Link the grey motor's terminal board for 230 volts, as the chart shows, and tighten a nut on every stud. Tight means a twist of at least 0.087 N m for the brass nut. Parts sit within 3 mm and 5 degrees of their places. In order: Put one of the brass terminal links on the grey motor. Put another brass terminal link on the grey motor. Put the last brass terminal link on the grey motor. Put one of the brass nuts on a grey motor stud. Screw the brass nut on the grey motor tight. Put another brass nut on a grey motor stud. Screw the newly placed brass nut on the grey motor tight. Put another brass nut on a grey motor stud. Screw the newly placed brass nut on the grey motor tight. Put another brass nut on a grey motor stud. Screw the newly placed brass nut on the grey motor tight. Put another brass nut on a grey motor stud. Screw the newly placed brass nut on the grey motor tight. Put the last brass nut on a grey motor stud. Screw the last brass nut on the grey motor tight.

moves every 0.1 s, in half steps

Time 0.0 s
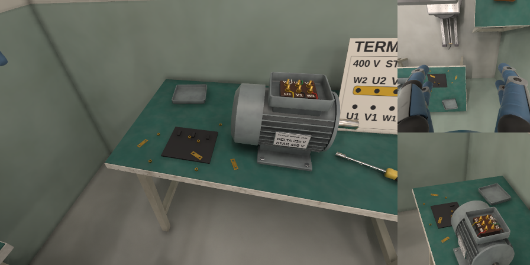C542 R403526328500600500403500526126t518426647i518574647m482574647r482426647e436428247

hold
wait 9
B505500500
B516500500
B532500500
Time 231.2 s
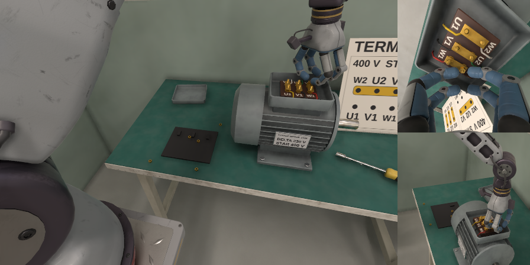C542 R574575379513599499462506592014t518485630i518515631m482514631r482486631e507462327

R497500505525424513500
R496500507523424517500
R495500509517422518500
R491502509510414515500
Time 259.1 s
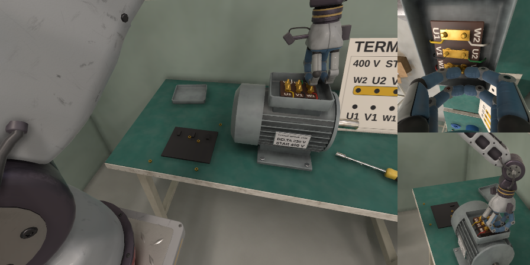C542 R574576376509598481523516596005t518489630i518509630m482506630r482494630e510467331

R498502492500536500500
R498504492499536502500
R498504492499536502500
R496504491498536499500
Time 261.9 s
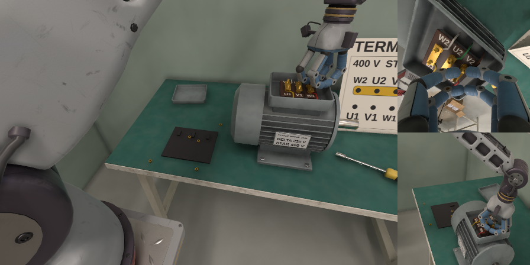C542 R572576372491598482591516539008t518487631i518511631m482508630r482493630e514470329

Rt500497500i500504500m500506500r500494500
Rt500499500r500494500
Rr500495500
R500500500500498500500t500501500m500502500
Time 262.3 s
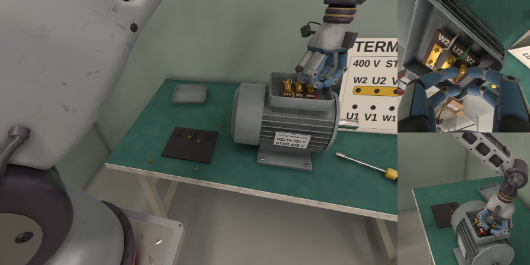C542 R572576372491598482591516539014t518485631i518515631m482513630r482487630e514470329

R500498500500492500500i500500499
R500496500499482502500
R503496504499458502500
R508498506500436500500
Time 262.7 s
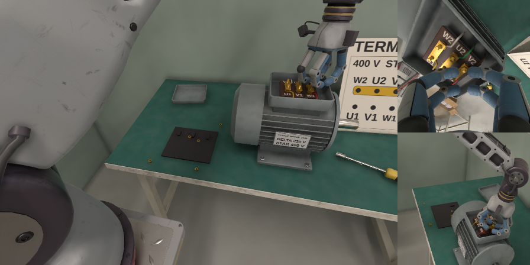C542 R572575373493598480583516554013t518485631i518515630m482514630r482486631e514470329

R509498509500418500500
R507500513500408500500
R503500515500404500500
R503500515500402500500
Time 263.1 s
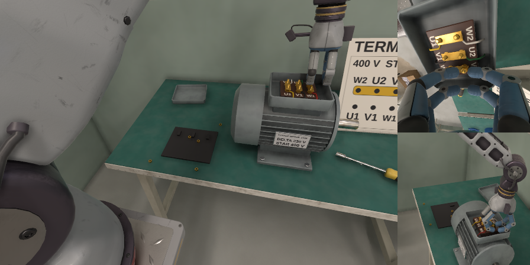C542 R574575375506598481533516593013t518485631i518515630m482514630r482486631e510467331

R501500514506402501500
R498500512512406502500
R497498510520414506500
R495498509526422511500
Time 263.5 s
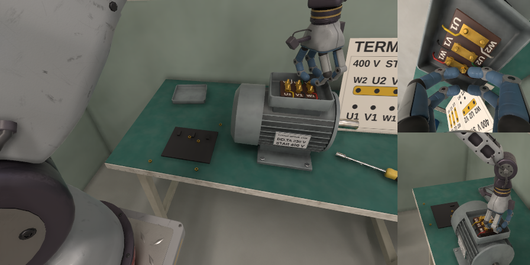C542 R574575379513599496465508593013t518485631i518515630m482514630r482486631e507462327

R497498505525426516500
R496500507523424517500
R494502508518418517500
R490500506509412512500
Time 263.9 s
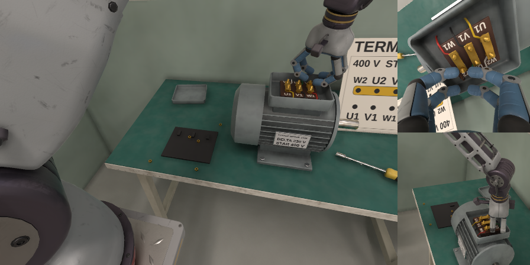C542 R572575380497599516420488559013t518485631i518515630m482514630r482486631e512462322

R487500507503406506500
R486502504500402504500
R487500502499404502500
R488500501499414502500
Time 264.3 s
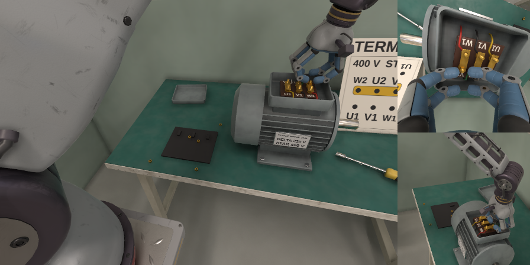C542 R569575381484598510401484494013t518485631i518515630m482514630r482486631e515467324

R491500500500430500500
R493506501500456500500
R496506500500478500500
R500504500
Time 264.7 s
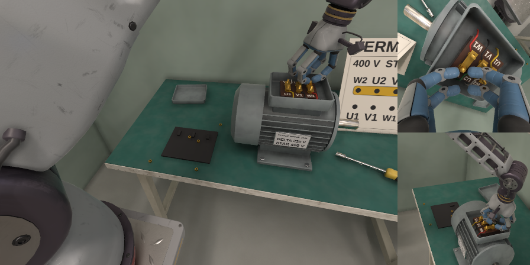C542 R568576381481598503410484459013t518485631i518515630m482514630r482486631e515469327

R500502500
hold
hold
Rt500503500i500498500m500498500r500502500
Rt500505500i500495500m500495500r500505500
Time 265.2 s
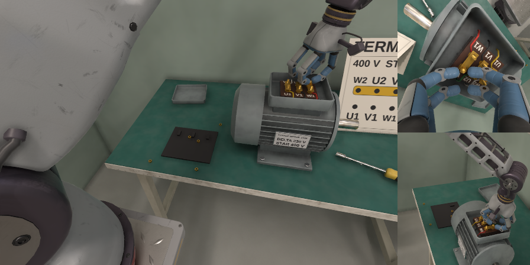C542 R567576381481598503410484459013t518486631i518515630m482514630r482486630e515469327

Rt500505500
Rt500504500i500495500m500495500r500505500
Rt500498500i500495500m500495500r500505500
Ri500501500m500495500r500505500
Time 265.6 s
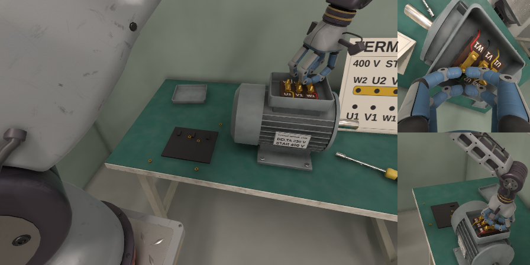C542 R568576381481598503410484459005t518489631i518510631m482508630r482492631e515469327

Rt500501499i500499499m500500499r500501499
Rt500504498i500496498m500498498r500503498
Rt500505498i500494497m500496497r500504497
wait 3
R500500500500502500500
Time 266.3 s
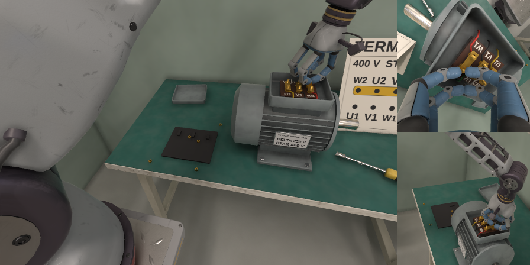C542 R568576381481598503410484459005t518489631i518510630m482506629r482494630e515469327

R502500501500510500500
R504502502500520500500
R505502503500528500500
R506500501500534500500
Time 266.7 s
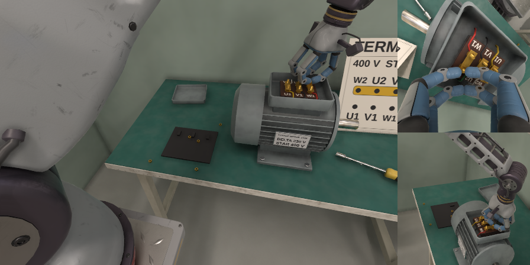C542 R568576381482598506406484471005t518489631i518510631m482506629r482494630e515469326

R506502501500538500500
R506502501500538500500
R504502500501536498500
R504502500501536498500
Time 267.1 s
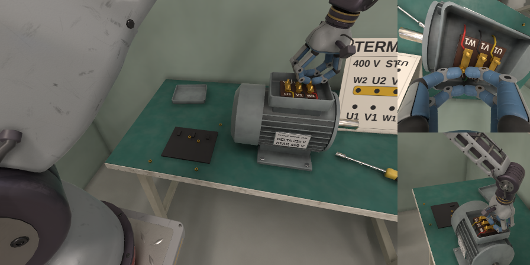C542 R570576382484598510401485498005t518489631i518510631m482506629r482494630e515467324

R505502498500536500500
R505502498500536500500
R504502497500538500500
R504502497500538500500
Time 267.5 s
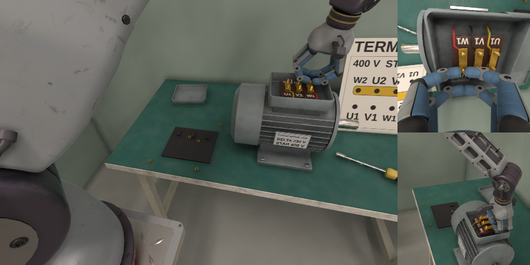C542 R571576381488598514404485525005t518489631i518510630m482506629r482494630e514465323

R504502497500536500500
R504502497501536498500
R504502497501536498500
R505502496499538497500
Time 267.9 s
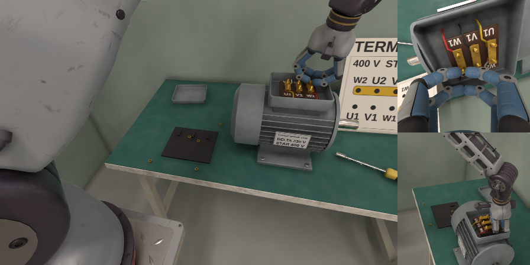C542 R572576381493598517414485549005t518489631i518510630m482506629r482494630e513464322

R503502495496538495500
R502502496495536493500
R502502496493534492500
R500502496491534491500
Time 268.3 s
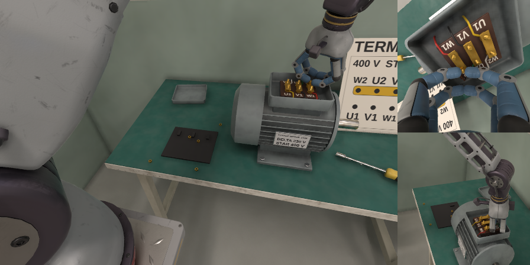C542 R573576380502599514430491571005t518489631i518510630m482506629r482494630e511461322

R499502497489536492500
R499502497489536492500
R502502496489534492500
R502502496486534492500
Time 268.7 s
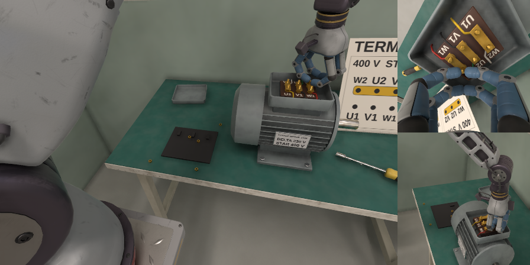C542 R574576379511599505451501587005t518489631i518510630m482506629r482494630e508461324

R502502496486534492500
R500500496488534493500
R500502496488536496500
R500502496488536496500
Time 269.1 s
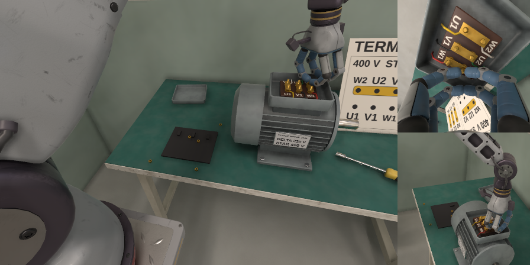C542 R574576378514599492475511596005t518489631i518510630m482506629r482494630e508463328

R500502496490536497500
R500502496494536499500
R500502496496536500500
R501502494498536499500
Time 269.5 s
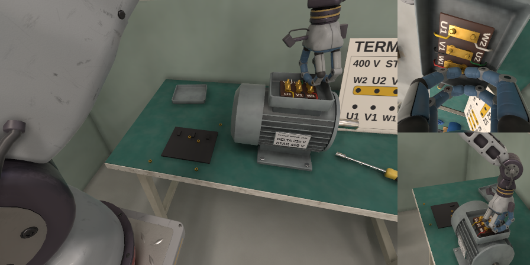C542 R574576377512598483502516599005t518489631i518510630m482506629r482494630e509466331

R499502493500536500500
R499502493500538500500
R498502495498538499500
R498502495498536499500
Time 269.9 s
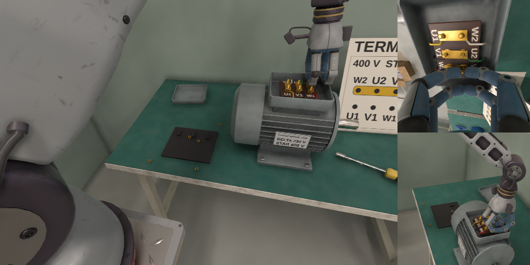C542 R574576375507598480530517594005t518489631i518510630m482506629r482494630e510468331

R498502495500536500500
R497502494500536500500
R497502494500536500500
R497502494500536500500
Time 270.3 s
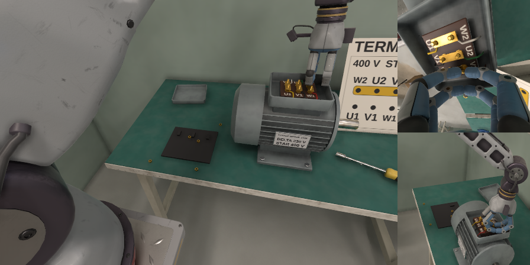C542 R574576374502598479554517583005t518489631i518510630m482506629r482494630e512469331

R497502494501536498500
R497502494501536498500
R495502493500536500500
R494502494500536500500
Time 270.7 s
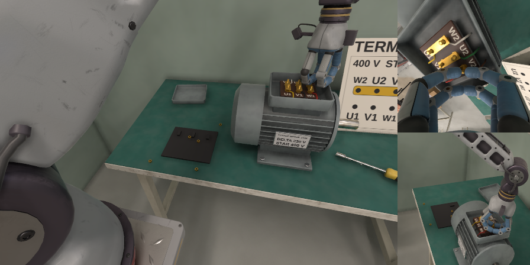C542 R573576373497598480574516565005t518490631i518510630m482506629r482494630e513470330

R494502494500536500500
R496502495500534500500
R496502495500530500500
R496502495500522500500
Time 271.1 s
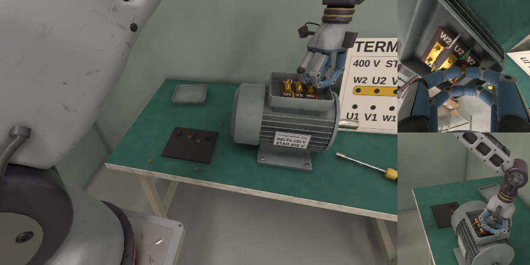C542 R572576372492598481588516544005t518490631i518510630m482506629r482494630e514470329

hold
R498502499499502502500
hold
hold
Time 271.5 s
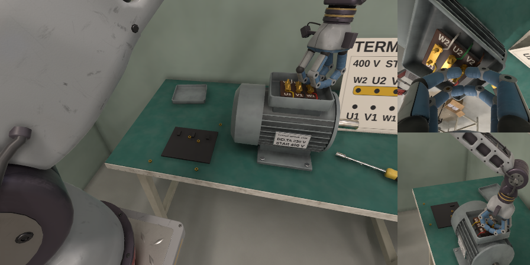C542 R572576372490598482591516539005t518490631i518510630m482506629r482494630e514470329

R500500500500500500500
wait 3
Ri500496499m500498499r500502499
Rt500501500i500499500m500499500r500501500
Rt500499500i500501500m500501500r500499500
hold
Rt500498500m500501500r500499500
Rt500498500i500502500m500501500r500499500
Rt500497500i500504500m500505500r500495500
Rm500506500r500494500
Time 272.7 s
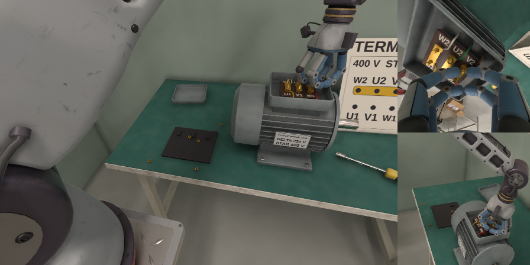C542 R572576372490598482590516540011t518487631i518513630m482510630r482490630e514470329

Ri500502500
Rm500503501
hold
R500498500500494500500
